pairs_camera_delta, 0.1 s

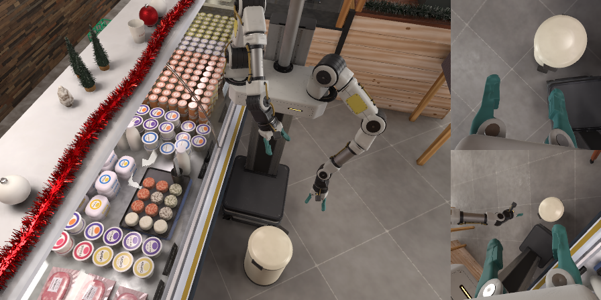R 191 -19 1090, 43 72 54, -79 59 -16, 72. L 444 270 1479, -9 87 48, -80 -35 49, 71. Camera 2007, 3 -61 -79

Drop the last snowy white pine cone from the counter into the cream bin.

R: position x=-12 y=+0 z=-5 rotation rx=+0.0 ry=+1.2 rz=+1.6 | L: position x=+0 y=+0 z=+0
